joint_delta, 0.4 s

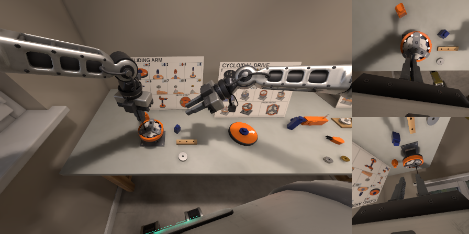R joints 94 69 -109 115 -57 35 128, 421 -150 207, 20 74 -64, -97 26 0, 28. L joints 108 15 -119 93 -72 66 42, 444 39 178, 1 -1 -100, -47 -89 0, 5. Torso joints 460. Base. Head -14 49. Camera 116 -19 530, 64 -16 -75, -25 -97 0

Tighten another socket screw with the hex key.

R501501500501500501500500 L468516543495471533008496 T499 B500500500
